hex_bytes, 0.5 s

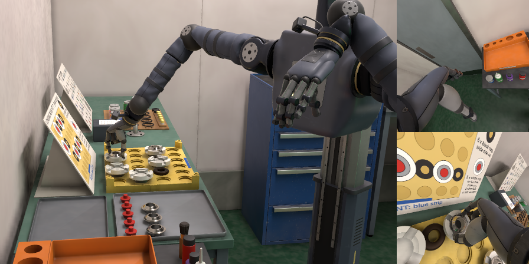R -292 633 1863, -1 100 -3, -79 1 61, 35, tips 15 13 124, 15 81 125, 6 45 62, -10 42 56, -22 41 51. L 208 252 1001, 0 100 0, 76 0 65, 96, tips 15 12 123, 21 -106 124, 4 -106 125, -13 -107 122, -28 -104 102. Base. Camera 1524, 1 28 96, 100 -3 0

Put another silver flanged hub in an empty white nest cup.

9725676DE8017FF7648DD8007E27FF80082F8008007EE8878037F88528017F185D800800800800800800000800800800800800800800800800800800800800800800800800800
